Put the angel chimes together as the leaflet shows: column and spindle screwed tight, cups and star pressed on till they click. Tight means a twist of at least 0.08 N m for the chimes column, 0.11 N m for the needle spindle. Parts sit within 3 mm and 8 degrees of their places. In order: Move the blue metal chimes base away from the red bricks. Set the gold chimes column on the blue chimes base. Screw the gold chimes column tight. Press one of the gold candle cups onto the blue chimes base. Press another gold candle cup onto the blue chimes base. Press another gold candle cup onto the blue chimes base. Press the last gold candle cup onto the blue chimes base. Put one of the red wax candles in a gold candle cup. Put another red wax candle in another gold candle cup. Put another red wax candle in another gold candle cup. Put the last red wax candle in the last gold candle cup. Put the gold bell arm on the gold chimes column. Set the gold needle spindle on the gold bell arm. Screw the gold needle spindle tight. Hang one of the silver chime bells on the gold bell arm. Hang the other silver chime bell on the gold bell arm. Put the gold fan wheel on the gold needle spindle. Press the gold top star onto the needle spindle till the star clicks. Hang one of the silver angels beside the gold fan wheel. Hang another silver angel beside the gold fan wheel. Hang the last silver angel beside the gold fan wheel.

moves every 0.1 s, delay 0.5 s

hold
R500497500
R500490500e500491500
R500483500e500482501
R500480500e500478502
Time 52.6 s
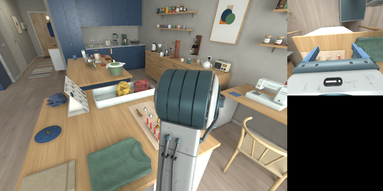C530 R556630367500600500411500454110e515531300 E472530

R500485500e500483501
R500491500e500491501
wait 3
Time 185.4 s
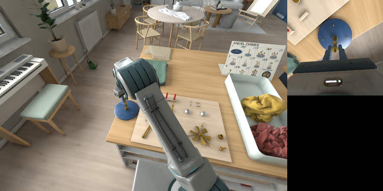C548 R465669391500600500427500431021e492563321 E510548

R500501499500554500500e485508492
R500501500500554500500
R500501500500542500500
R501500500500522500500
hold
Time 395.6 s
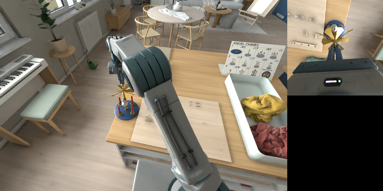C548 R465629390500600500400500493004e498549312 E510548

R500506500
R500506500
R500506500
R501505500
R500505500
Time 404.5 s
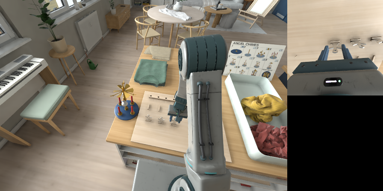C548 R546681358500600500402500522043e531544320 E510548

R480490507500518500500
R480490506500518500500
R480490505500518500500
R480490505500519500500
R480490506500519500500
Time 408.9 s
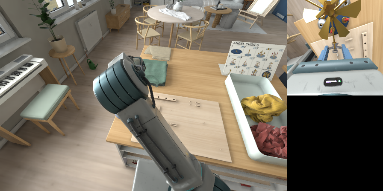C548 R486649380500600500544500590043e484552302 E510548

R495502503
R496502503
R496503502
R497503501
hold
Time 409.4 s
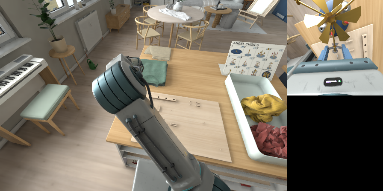C548 R483651381500600499544501590043e483554302 E510548

hold
hold
hold
hold
hold
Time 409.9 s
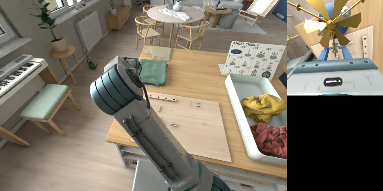C548 R481652382500600499544500590043e481556303 E510548

R500500500500499500516
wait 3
R501496500
R501490500
R501481500
R501472499500499500500
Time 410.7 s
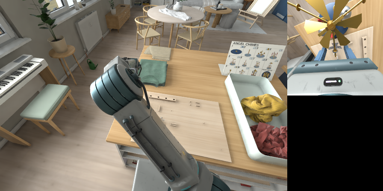C548 R481652383500600500543500590059e481556303 E510548

R504473498500495500500
R508484496500491500500
R512498494500486500500
R514507493500483500500
R516511492500481500500
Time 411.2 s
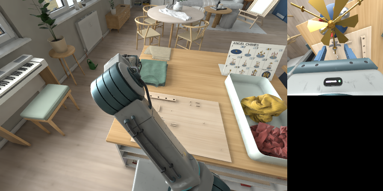C548 R481647383500600500543500590059e482554302 E510548

R516513492500481500500
R516513493500481500500
R516513492500481500500
R517513492500481500500
R516513492500481500500
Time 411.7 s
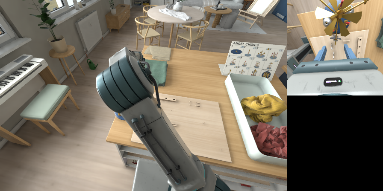C548 R486643380500600500523500597059e487548300 E510548

R516513492500481500500
R516513492500481500500
R516513493500481500500e508498504
R517513493500482500500e508499505
R516513492500482500500
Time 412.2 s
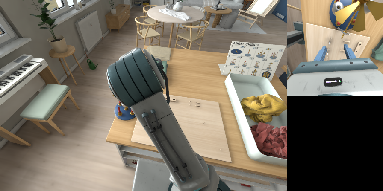C548 R495650376500600500488500599059e493545301 E510548

R517513492500481500500
R516513492500481500500
R516513493500481500500
R516513492500481500500
R517513492499481500500
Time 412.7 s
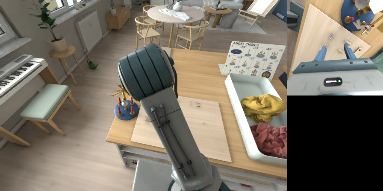C548 R503657372500600500456500590059e498543303 E510548

R516512492500481500500
R516513492500481500500
R516513492500481500500
R516513492500481500500
R516513493500482500500
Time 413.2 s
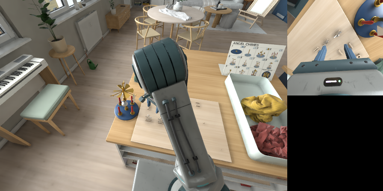C548 R512664368500600500428500569059e504542307 E510548

R516512493500483500500
R513510494500485500500
R509507495500489500500
R505504497500494500500
hold
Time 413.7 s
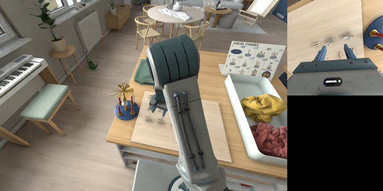C548 R520671364500600500408500540059e512542311 E510548

hold
hold
hold
hold
hold
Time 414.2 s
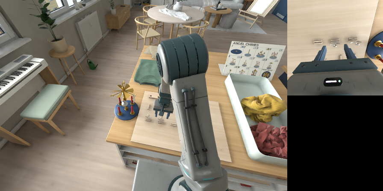C548 R525675362500600500402500521059e517542314 E510548

R501502501
R501505502
R501511503
R500517502500500501500
R500521501
R501520500
R500515500
R500509500
R500504500
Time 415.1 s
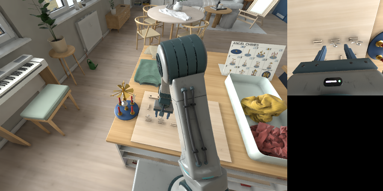C548 R525677363501600500402500521059e517544316 E510548

R500501500
hold
R500500500500500500460
R500500500500500500460
R500500500500500500460
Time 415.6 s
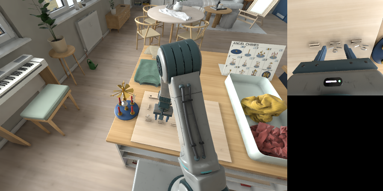C548 R525686363500600500402500521059e518549322 E510548

R500499500500500500490
R500499500500500500490
R500500500500500500490
hold
hold
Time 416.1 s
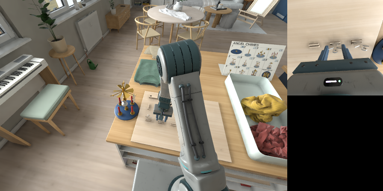C548 R525686363500600500402500521043e518549323 E510548

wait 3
R500493500
R500485500
R497475504500499500500e492488484
R492470509e489488481
R483469519500497500500e488492485
R476472527499496500500e487498492
R472474536499496500500e486504499
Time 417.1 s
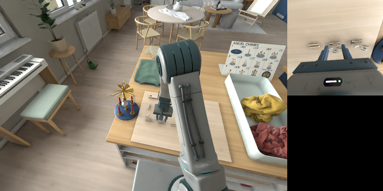C548 R525685363500600500402500521043e518549322 E510548

R471476541500496500500e487509505
R473477543501495500500e490512509
R475478545501495500500
R477478546500495500500
R477478546500495500500
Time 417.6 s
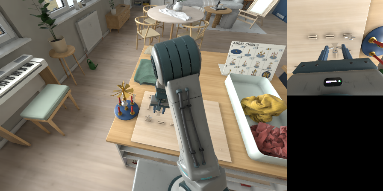C548 R519671370499600500402500518043e513544315 E510548

R476478545500495500500
R474478544500495500500
R469477540501495501500
R464477534501496501500
R458477524501496501500
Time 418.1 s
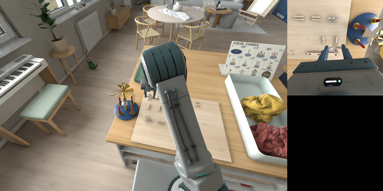C548 R505658392500600500400500509043e508551320 E510548

R454479515500495500500
R451482506500495500500
R453486500500497500500
R461496497500498500500
R472507498500498501500
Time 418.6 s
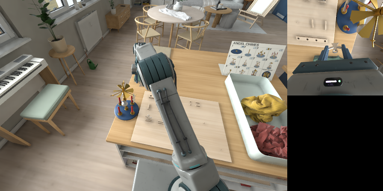C548 R490646413500600499400500501043e505564330 E510548

R486519499
R495525500
R499523499
R500515500
R500506500
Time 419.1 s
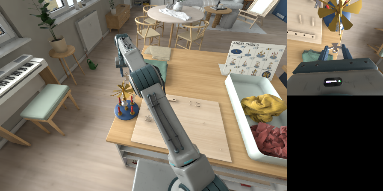C548 R467638417501600499400501494043e498578335 E510548

R501502500
hold
hold
hold
hold
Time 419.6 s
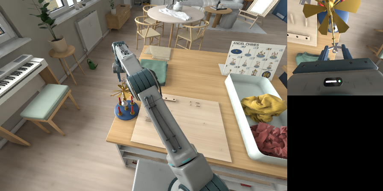C548 R463648416500600499400500493043e495582335 E510548

hold
R500500498
R501500496
R501500494501500499500
R501500494
R501500494
R501500494
R501501494
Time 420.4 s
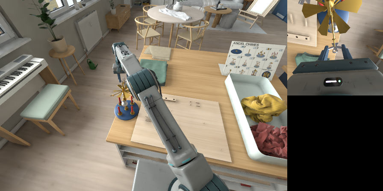C548 R463649416500600499400499493043e495581335 E510548

R500502494
R500502495
R501502494
R501502494
R501502494
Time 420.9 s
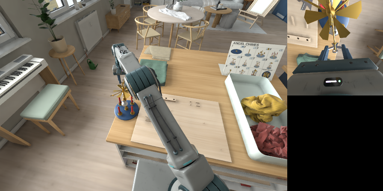C548 R463649413500600500400500493043e494576332 E510548

R501503495
R500503495e496497496
R500503497e496499497
hold
hold
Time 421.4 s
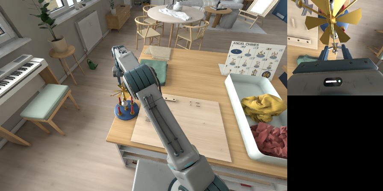C548 R463651410500600500400500493043e494573330 E510548

hold
hold
hold
hold
hold
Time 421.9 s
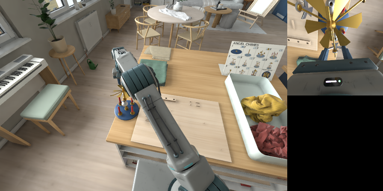C548 R463652408500600500400500493043e493572328 E510548

R500500499500500500516
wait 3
R500496501
R500490500
R501480500
R501469500
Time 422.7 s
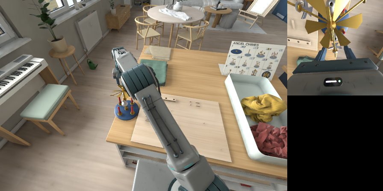C548 R463652408500600500400500493059e493572328 E510548

R501462500
R503462499
R510472495500501500500
R520489490500503500500
R531505488500504500500
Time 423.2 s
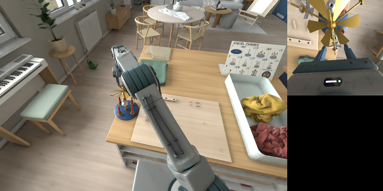C548 R463648408500600500400500493059e493570328 E510548

R540517489500505500500
R546523492499505500500
R549523497499505500500
R550522501500505500500e514495503
R551521503500504500500
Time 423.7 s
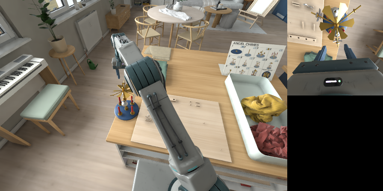C548 R468633406500600500400500495059e497562324 E510548

R550521502500504500500
R549521500500505500500
R543522492500505500500
R534524481500505500500
R519523469500505499500
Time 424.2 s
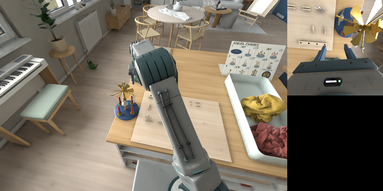C548 R491644404500600500400500504059e504555322 E510548

R505520459500505499500
R491516454500504500500
R482513452500503500500
R479512453
R478513455500502500500e485489479
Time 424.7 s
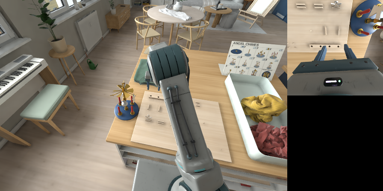C548 R514656401500600500401500512059e513553324 E510548

R482516464e486495486
R488520476e490502497
R494521487499501499500e494507505
R498517495e496507507
R499510499500500500500e498505506
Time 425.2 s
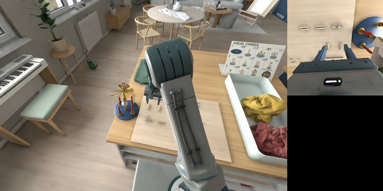C548 R510664378500600500402500519059e510545314 E510548

R500504500
hold
hold
R500500500
hold
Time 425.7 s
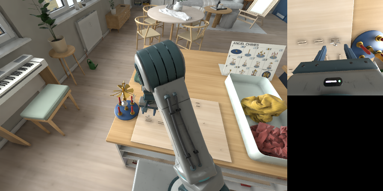C548 R504674366501600500402501521059e505546312 E510548

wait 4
R500502501
R501505501
R501511501
R500517501
R500521501
R500520501
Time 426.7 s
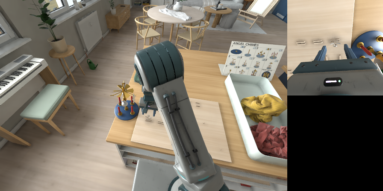C548 R504675366500600500402500520059e505546313 E510548

R500515500
R500508500
R501504500
hold
hold
